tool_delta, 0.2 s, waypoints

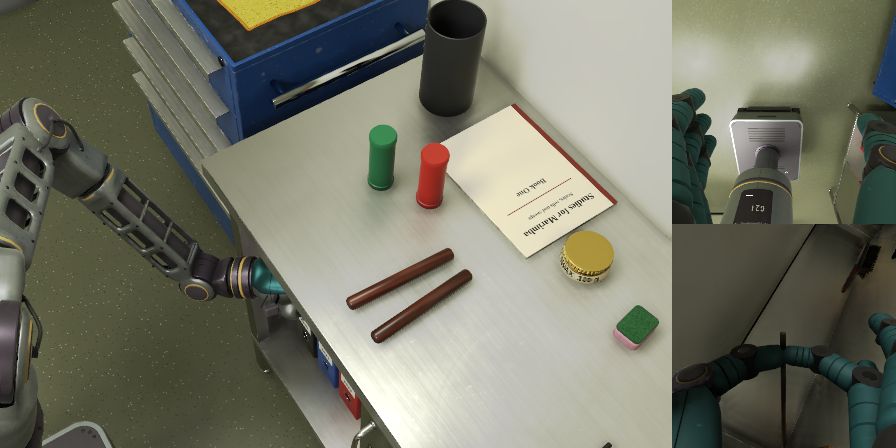R 62 1424 847, 97 -19 -13, 11 88 -46, 0, tips 0 -14 208, 37 124 232, 0 11 211, -37 124 232. L -885 1172 1013, 0 100 0, 84 0 54, 202, tips 0 120 232, 37 -117 234, 0 -117 234, -37 -117 234. Camera 1605, 0 83 56, 100 1 0

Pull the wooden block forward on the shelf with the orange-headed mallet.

R509504477500499500500t500512493m500478485r500501500 L500500500500500500500
